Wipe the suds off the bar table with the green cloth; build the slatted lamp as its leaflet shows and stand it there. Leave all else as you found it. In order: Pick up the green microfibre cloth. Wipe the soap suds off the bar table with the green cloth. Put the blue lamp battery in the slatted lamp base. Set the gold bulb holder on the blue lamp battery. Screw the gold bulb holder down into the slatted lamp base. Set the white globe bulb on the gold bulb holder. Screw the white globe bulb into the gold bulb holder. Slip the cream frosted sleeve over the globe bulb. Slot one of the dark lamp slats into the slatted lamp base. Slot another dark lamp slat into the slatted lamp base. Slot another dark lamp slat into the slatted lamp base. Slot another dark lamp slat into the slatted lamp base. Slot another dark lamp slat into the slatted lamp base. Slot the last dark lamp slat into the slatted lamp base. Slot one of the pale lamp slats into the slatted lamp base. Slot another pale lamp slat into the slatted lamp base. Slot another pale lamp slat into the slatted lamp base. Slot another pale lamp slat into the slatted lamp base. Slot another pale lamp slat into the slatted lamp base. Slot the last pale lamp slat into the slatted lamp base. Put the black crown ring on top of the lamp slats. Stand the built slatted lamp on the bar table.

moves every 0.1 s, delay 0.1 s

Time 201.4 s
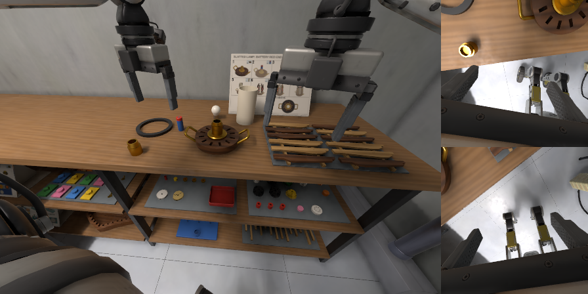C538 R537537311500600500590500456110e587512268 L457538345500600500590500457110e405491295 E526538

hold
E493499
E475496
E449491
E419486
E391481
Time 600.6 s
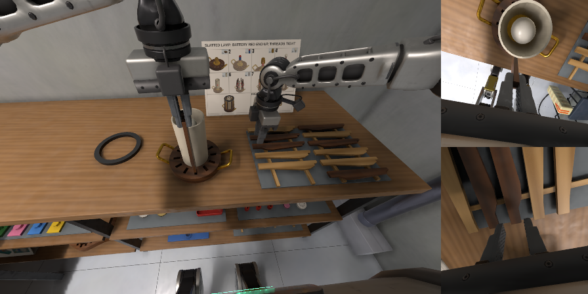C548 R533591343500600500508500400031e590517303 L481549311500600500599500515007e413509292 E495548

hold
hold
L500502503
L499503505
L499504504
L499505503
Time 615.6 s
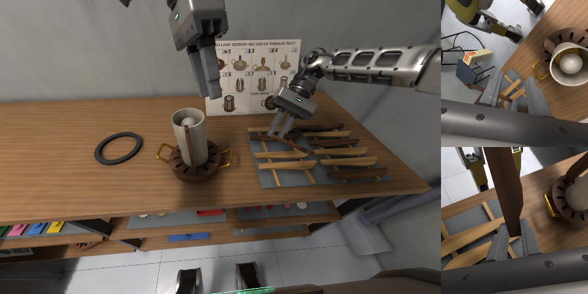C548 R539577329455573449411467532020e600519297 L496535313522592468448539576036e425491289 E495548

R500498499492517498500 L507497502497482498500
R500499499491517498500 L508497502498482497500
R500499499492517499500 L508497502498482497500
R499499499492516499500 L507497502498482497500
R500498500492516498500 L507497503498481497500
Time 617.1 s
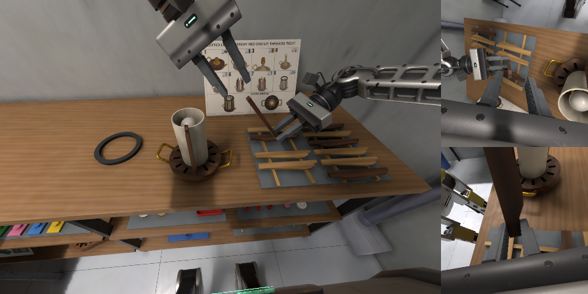C548 R539575329425561474466500594020e614519283 L508532317557582504418557494036e414483277 E495548

L506501503501482497500
L504501502501486497500
L503501502501490498500
L502501502500494499500
hold
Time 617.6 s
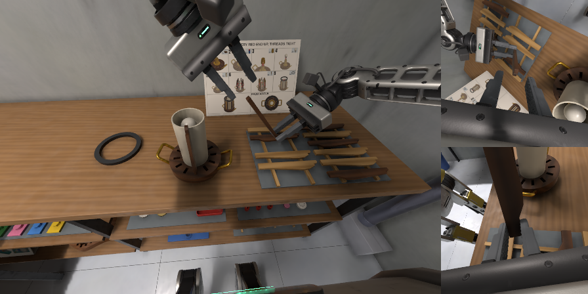C548 R539575328426561473466500594020e613519284 L510533318558579520425561475036e416476272 E495548

hold
hold
L501503501
L503508502
L506513503501500501500
L507516504
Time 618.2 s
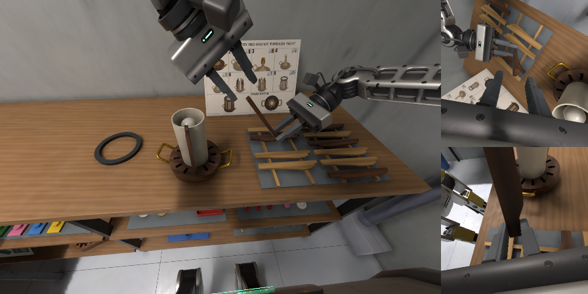C548 R539575328426561473466500594020e613519284 L511535319558579520426561474036e418476273 E495548

L509516505
L511515505
L510512503
L506509502
L502504501
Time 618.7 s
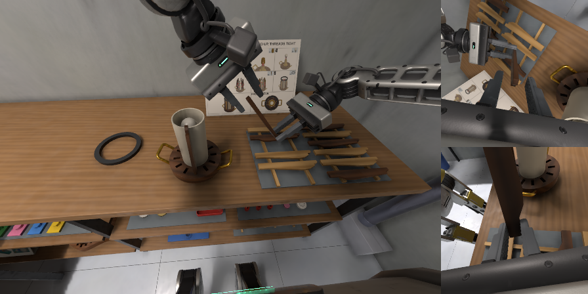C548 R539575328426561473466500594020e613519283 L516543321557579521425561474036e424477277 E495548

hold
hold
L500500500500500500464
hold
hold
hold
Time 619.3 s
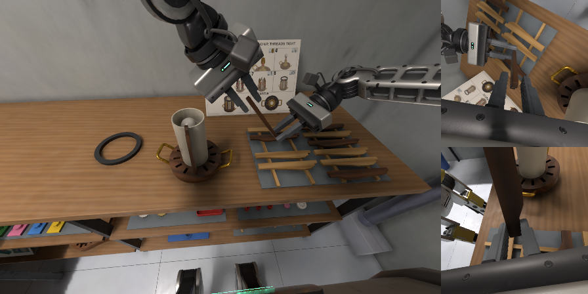C548 R539575328426561473466500594020e613519284 L516544321557579521425561474007e425477277 E495548

hold
hold
R500500500500500500515
R500500500500500500511
hold
hold
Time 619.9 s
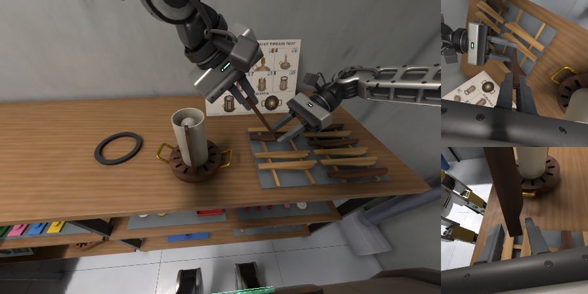C548 R539575328425561473466500594030e613519283 L516544321557579521425561474007e425477277 E495548

hold
hold
R506495502
R513490504 L500499500500500501500
R517486506 L499498500498502507500
R518485507500499500500 L497497500497504513500
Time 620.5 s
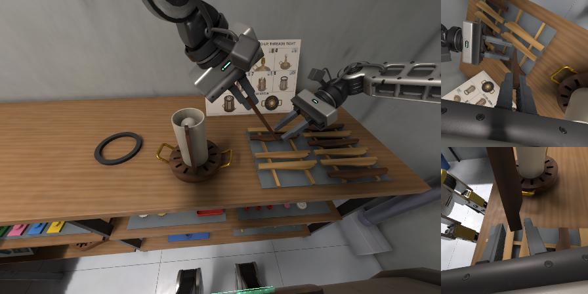C548 R542572330426561473466500594031e614518283 L516544321556581520424559474007e425477277 E495548

R510490506503493500500 L496497500496505516500
R501497504506487501500 L496495500496505517500
R496501503507484502500 L495495500496505517500
R496501503508483502500 L495495500496505517500
R496501503508484501500 L496496500496506517500
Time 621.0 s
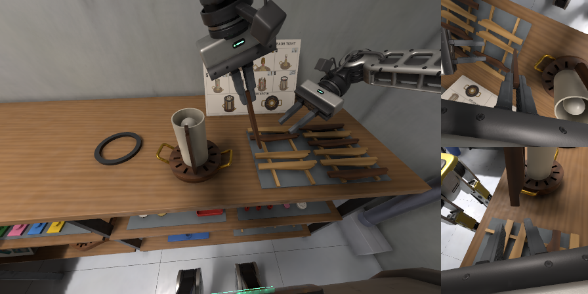C548 R545569332431563464446490584031e610518288 L514541321527596509406528479007e438476279 E495548

R496501503508484501500 L496496500496505516500
R497501504508484502500 L495495501496505516500
R497501504508484502500 L495495500496506516500
R497501503508484502500 L496497497498511510500
R497501503508483501500 L496499495500516503500
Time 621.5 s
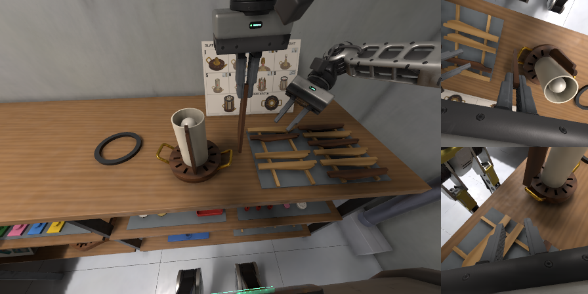C548 R543569334441567455426477564031e604518293 L512539321501600500401501489007e450477281 E495548

R496501504508484501500 L495500493500518500500
R496501504508484502500 L496501491500518500500
R498502504508484502500e486496510 L496501490500518500500
R498501504508484501500 L495501490500518500500
R497501504508484501500 L493501491500518500500
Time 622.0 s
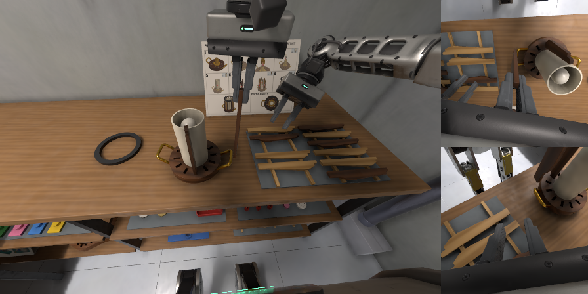C548 R542571336455573449411467531031e595518300 L509539316500600501403500526007e446477281 E495548

R496501505508484502500 L494501491500518500500e491500498
R498501506508484502500 L494501491500518500500
R498501505508484501500 L494501490500518500500
R497502505508484501500 L493501491499518500500
R497503505507483501500 L492501492499518500500
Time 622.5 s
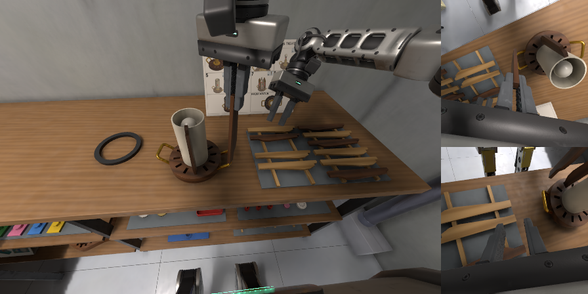C548 R541571339467579448407462501031e590517303 L506539311501600501416500554007e441477281 E495548

R498504505507484502500 L492501493500518500500
R498504504508484502500 L493501492500518500500
R498504504508484502500 L493501493500518500500
R497504505508484501500 L492501493500518500500
R497505506508484501500 L491501494500518500500
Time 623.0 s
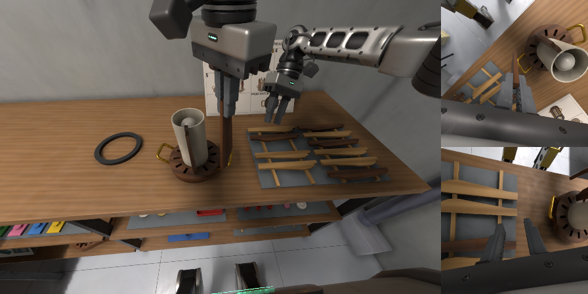C548 R539573342480585452414461467031e584517305 L502540307501600500439500579007e435479282 E495548

R498505506508484502500 L491500494500519500500e490501499
R498505506508484502500 L491500494500518500500
R498505505508484502500 L491500494500518500500
R497504505508484501500 L491501494500518501500
R497504506508484501500 L491501495500518500500
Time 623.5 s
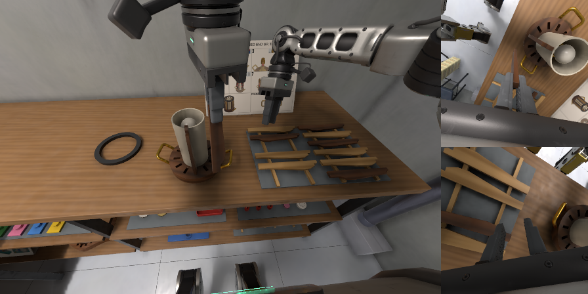C548 R538576345491591461430466437031e582516306 L497540304501600500470500595007e429480282 E495548

R497504506508483502500e498495500 L491501495500518500500
R497504506508484502500 L490500495500518500500
R497504506508484502500 L490501494500518500500
R497505505508484502500 L490501495500518500500
R497504506508484502500 L490501496500518500500
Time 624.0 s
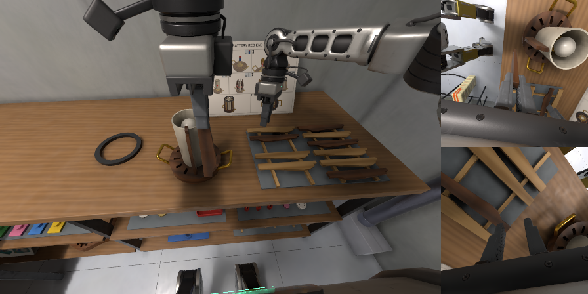C548 R536579348498596473455475414031e581515306 L492541301501600501504499600007e422484282 E495548

R497504506508484501500 L490501495500518501500
R496504506508484501500 L490501496500518501500
R496503506508484502500 L491501497500518500500
R496503507508484502500 L491501498500518500500
R496504506508484502500 L490501498500519500500e490506497
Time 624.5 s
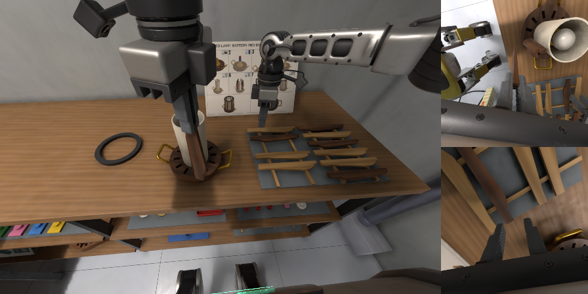C548 R534581351501599488484489402031e582515306 L486542299500600501538499592007e416488283 E495548

R496504506508484502500e503499498 L489501498500519500500
R496505506507485501500 L489501498500518500500
R498514503504491501500 L489501499500518500500
R500525500 L488502499500518500500
R500524500500500500500 L489501499500518501500
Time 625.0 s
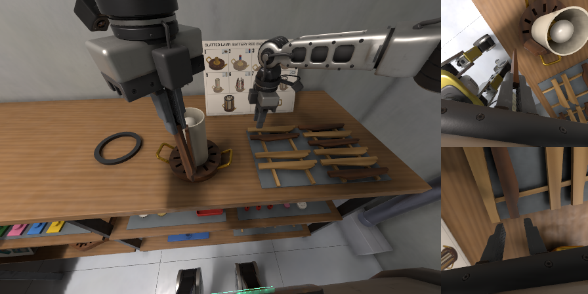C548 R533585354500600499507499400031e584515305 L481541298501600501568499573007e411491282 E495548

R499517501 L490500500500518501500
R500509501 L490500501500518500500
L489501501500518500500e490506498
L489501501500518500500
L490501501500518500500
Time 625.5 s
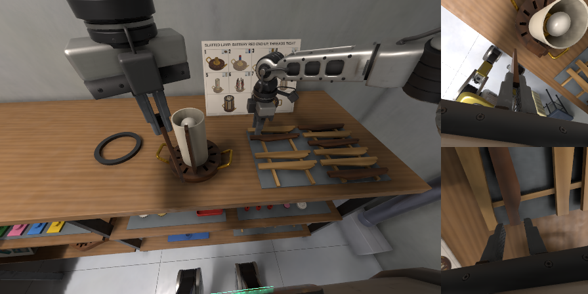C548 R533592354500600500507500400031e583519306 L475542298500600501589499546007e405496281 E495548

L490501502500518500500
L489501503500518501500
L489501503500518501500
L489501503500518500500
L490501504500518500500e492505496
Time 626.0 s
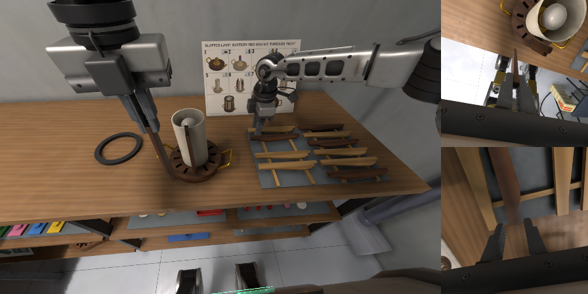C548 R533592354500600500507500400031e583519306 L468543300501600501600499510007e400501280 E495548

L490501505500518500500
L490501505500518500500
L490501505500518500500
L491501506500518500500
L491501506500519501500
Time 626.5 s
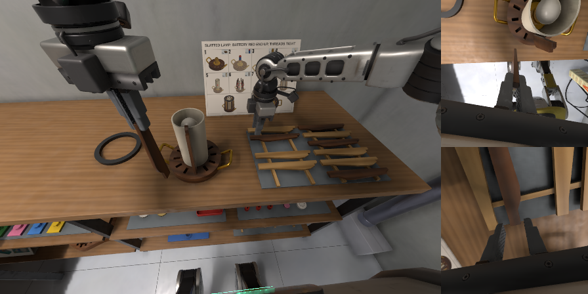C548 R533591354500600500507500400031e583519306 L463543302501600500598499479007e397504279 E495548

L491501506500519501500
L492500507500518500500
L492500507500518500500
L492501507500518500500e496503498
L492501507500518500500
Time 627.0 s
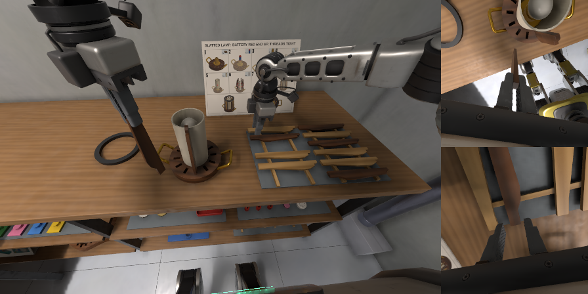C548 R533592354500600500507500400031e583519306 L459544305500600500584500446007e395508278 E495548

L493500508501518500500
L495501508501518500500
L497502507500517500500
L498501504500511500500
hold
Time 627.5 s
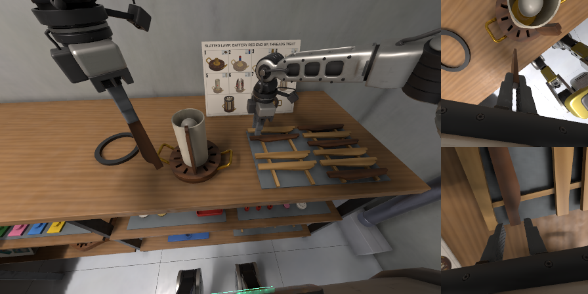C548 R533592354500600500507500400031e583519306 L456545309501600500562500422007e394511278 E495548

hold
hold
L504502503
L508503506
R500500500 L509504507
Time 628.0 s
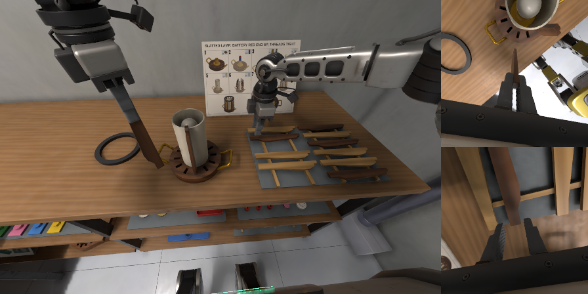C548 R533592354500600500507500400031e583519306 L457545311501600500562500421007e395511280 E495548

L508504507
L508504506
L508503506
L508503506
L507504506
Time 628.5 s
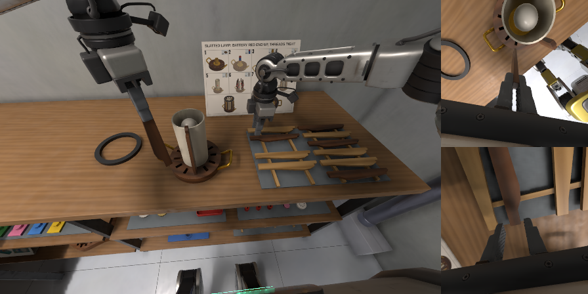C548 R533592354500600500507500400031e583519306 L461547314501600500562500422007e398511283 E495548

L507505506
L508506506
L508506506
L508506506
L506505505
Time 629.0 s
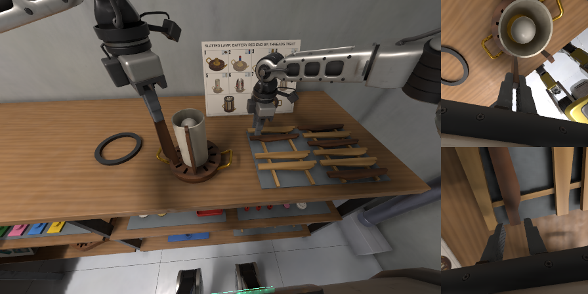C548 R533592354500600500507500400031e583519306 L465550317501600500562500421007e402512286 E495548

L504505504
L502504502
L501504500e500498499
hold
hold
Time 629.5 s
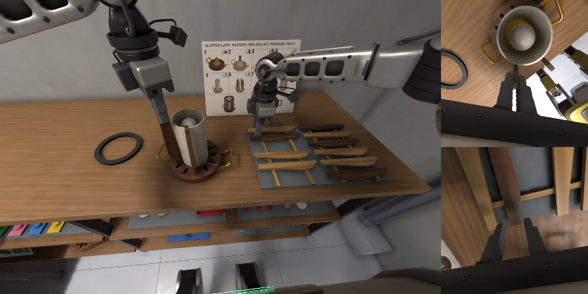C548 R533591354500600500507500400031e583519306 L467552318501600500562500422007e403512287 E495548

hold
hold
L499501500
L499502499499500501500
L499502499
L499502499500501501500
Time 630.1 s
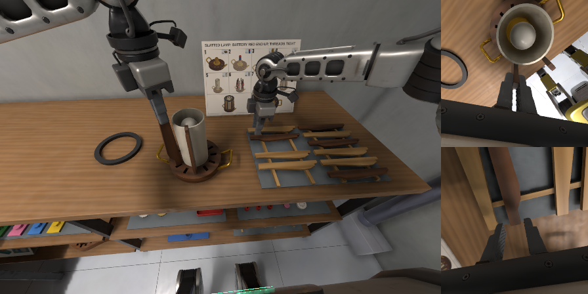C548 R533591354500600500507500400031e583519306 L467553318500600499562500421007e403512287 E495548

hold
hold
hold
L500500499
L500501499
L500503499
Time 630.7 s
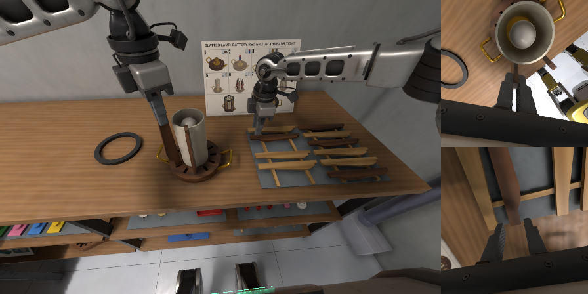C548 R533591354500600500507500400031e583519306 L466553318499600500561500421007e403512287 E495548

L500504500
L500504500
L500504500
L500505500
L500505500
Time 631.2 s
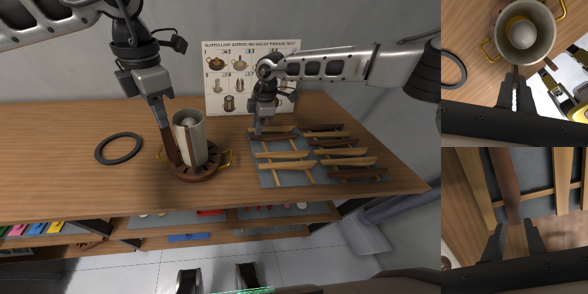C548 R533591354500600500507500400031e583519306 L466555318499600500561500421007e403513287 E495548

L500505500
L500504500
L500504500
L500504499
L500505499
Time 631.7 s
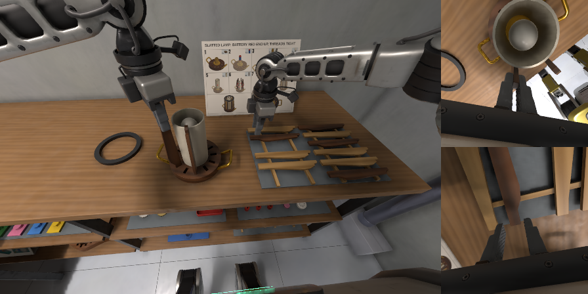C548 R533591354500600500507500400031e583519306 L466558318499600500561500421007e403515287 E495548

L500505500
L500505500
L500504500
L500504500
L500505500
L500500500
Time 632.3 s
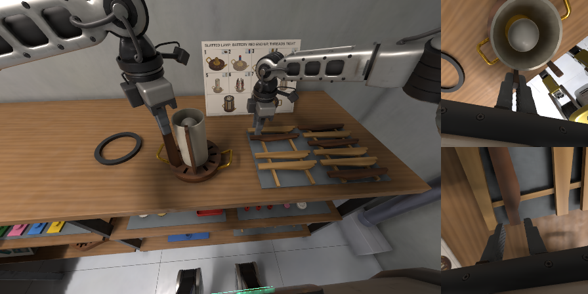C548 R533591354500600500507500400031e583519306 L466560318499600500561501421007e402516287 E495548

hold
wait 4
L500500500500500500514
L500500500500500500507
hold
hold
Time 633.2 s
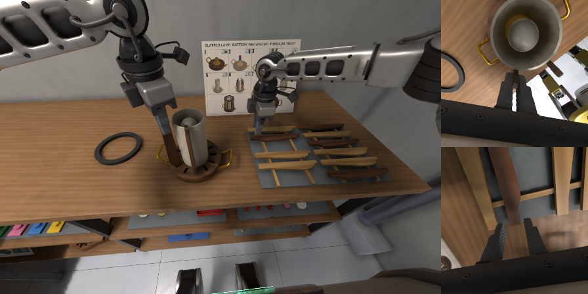C548 R533591354500600500507500400031e583519306 L466560317499600500561501421007e402516287 E495548

hold
hold
hold
hold
R499503500 L500495500
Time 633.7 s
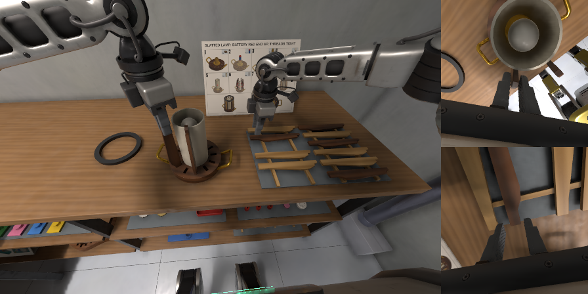C548 R533591354500600500507500400031e583519306 L466560317499600500561501421014e402516287 E495548

R499507501 L500490500
R498512501 L500483500
R497515501500499500500 L500477500
R498516501 L500474500
R499515500 L500476500
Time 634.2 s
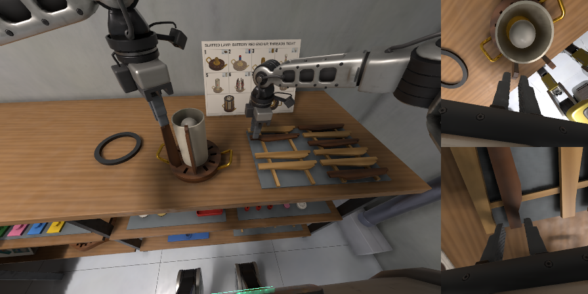C548 R531597354500600499508499400031e582521307 L466551317499600500561501421014e403513287 E495548

R500513499 L500485500
R500509500
R500505500
hold
hold
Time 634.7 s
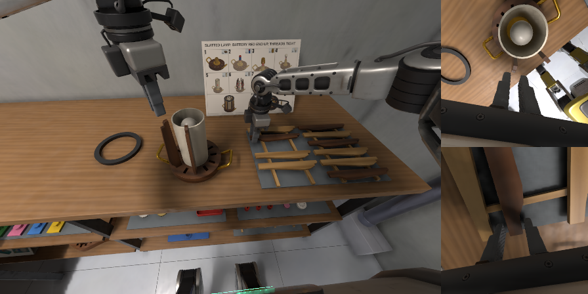C548 R531602354500600499508499400031e581524308 L466546317499600500561500421014e404510287 E495548

hold
R501500500500500500469
hold
hold
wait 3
R500490501 L500499500500496500522
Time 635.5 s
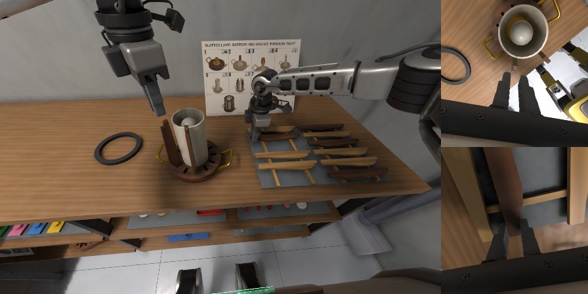C548 R532602354500600500508500400020e581524308 L466546317499600500561501421014e404510287 E495548

R500480500500501500500 L501497500501492500500
R501477497498505500500 L501495500501487501500
R503479494495509499500 L500495500502484502500
R505484492493513499500 L499494501502482502500e502489498
R504489490492516499500 L499493501502482502500e503484496
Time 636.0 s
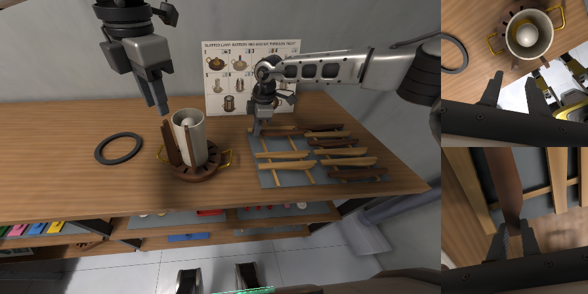C548 R533592352501600493495494400020e582520307 L466544318497600502579504439036e405507286 E495548

R504492488492517498500 L500493500501482502500e504481495
R504493489492517498500 L501493500501482502500
R505492490492517498500 L501494500501482503500
R506492490491517498500 L502497499501482503500e508487497
R505491490491517498500 L504498499501483503500e509482495
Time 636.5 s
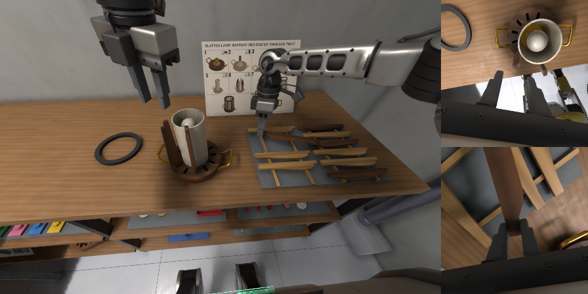C548 R535587346499598478464479409020e583519306 L467541318491600502595509469036e408499285 E495548

R505491489492517498500 L505497499501483502500
R504491489492517498500 L506498499501482502500
R504493489491517498500 L505499498500482503500
R504493490492516499500e505496497 L505498499500482503500
R503492489492516499500 L506498499500482503500
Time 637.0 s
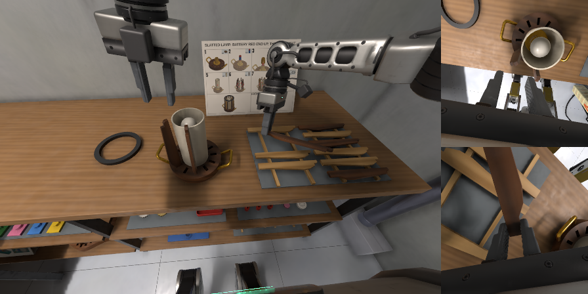C548 R538583340493593464436468430020e586517305 L470540317486599499599514502036e414493285 E495548

R503491489492517498500 L506498498500482503500
R504491490491517498500 L506499499500482503500
R503493492491517498500 L506499499499482502500e511493501
R501495493492517499500 L506498499499482502500
R501497494492517499500 L506498499499483503500
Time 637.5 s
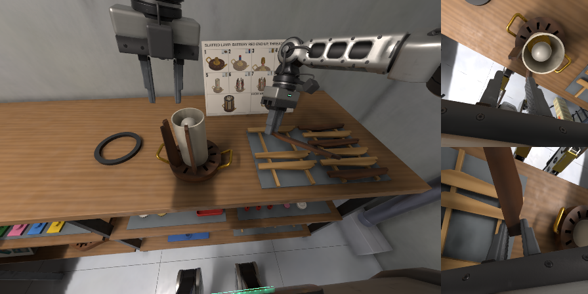C548 R539579336484588455418462456020e589517303 L473539317482598493593519533036e418491286 E495548

R500498495491516498500 L506498499499483503500
R500499496491516498500 L506499499499482502500
R500499497492517498500 L505499499499482502500
R501499497492517498500 L506498498499482502500
R500499497492517499500 L507498498498482502500
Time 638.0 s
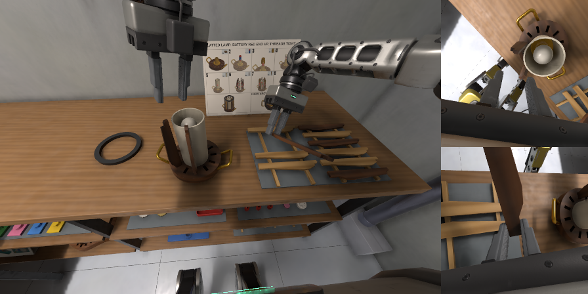C548 R539578333471581449408461490020e592518302 L476538316481597485576524561036e424489287 E495548

R499499497492517499500 L507498498498482502500
R499499496492517498500 L507498498498482502500e508496500
R500498497492517498500 L506498498498482502500
R500498497492517499500 L507498498498482501500
R500499497492517499500 L507499499498482501500
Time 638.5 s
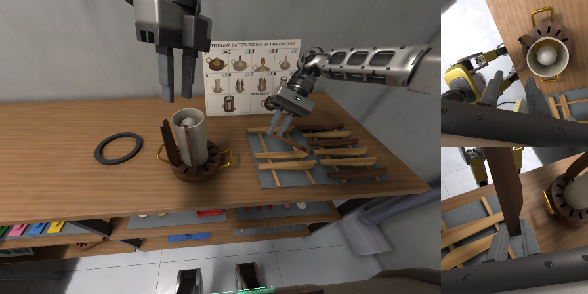C548 R539577331455573449411466529020e598520298 L480537315485596474547529583036e429488288 E495548

R500499497491516499500 L507499499498483501500
R499498498491516499500 L507499498497483501500
R499499498492517498500e509497492 L507498498497482501500
R500499498492517498500 L508498499497482501500e503497499
R501498498492517498500 L508498499498482500500
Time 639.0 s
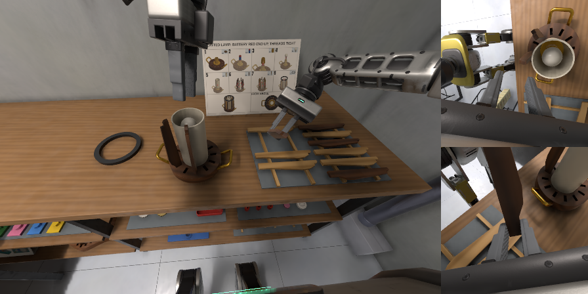C548 R539576330442567454424476561020e603519294 L484536314493594466516535592036e431488288 E495548

R501499498492517498500 L509499499498482500500
R500499499492517499500 L508499499497482500500
R500498499492517499500 L509498499497482500500
R501498498492517499500 L508498499498482500500
R501499498492516498500 L508499499498482499500
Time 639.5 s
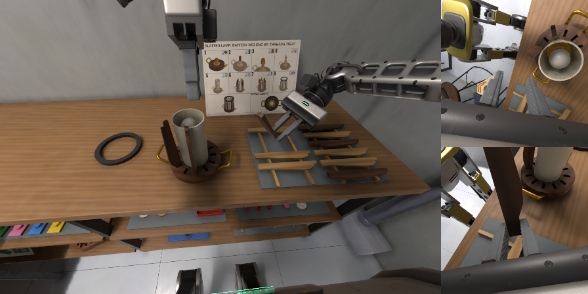C548 R539576329430563465448489585020e610520288 L488536314506592462484539591036e431488288 E495548

R500499499492516498500 L508499499497482499500
R500499500494513499500 L508498499497482499500e497497496
R500500499496509500500 L508497499498482499500
R500500499497505500500 L508497500498482499500
L508498500498482498500
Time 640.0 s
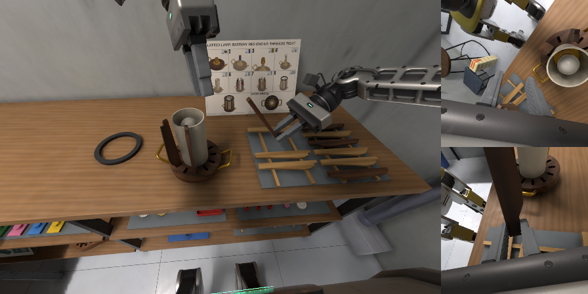C548 R539575329425561474466499594020e613520284 L492534313519590462458543580036e428486286 E495548

L508499500498482498500
L508499500498482498500
L508498500498482498500
L508498501498483498500
L509498501498483498500
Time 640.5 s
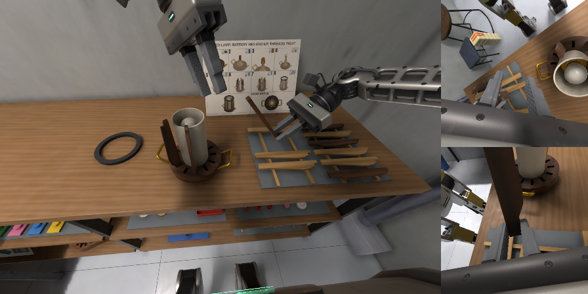C548 R539575329425561474467500594020e614520283 L497533313535588467435548560036e424485284 E495548

L509498501498482498500
L508498501499482498500
L507498501499482498500
L507498502499482497500
L508499502499482497500
